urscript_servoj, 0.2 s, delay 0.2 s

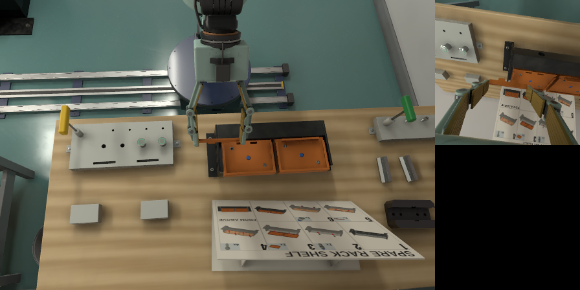R joints 5 48 144 -4 -53 -1, 711 -42 149, 65 -1 -76, 1 100 0, 110. Torso joints 310. Base. Camera 977 -108 871, -32 8 -94, 7 100 6
servoj([0.0855, 0.8460, 2.5060, -0.0625, -0.9205, -0.0250])
rq_move(96)
set_torso([0.310])
set_base([0.000, 0.000, 0.0000])

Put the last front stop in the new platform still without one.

servoj([-0.0897, 0.8794, 2.5136, 0.0727, -0.9604, 0.0260])
rq_move(125)
set_base([0.000, 0.000, 0.0001])
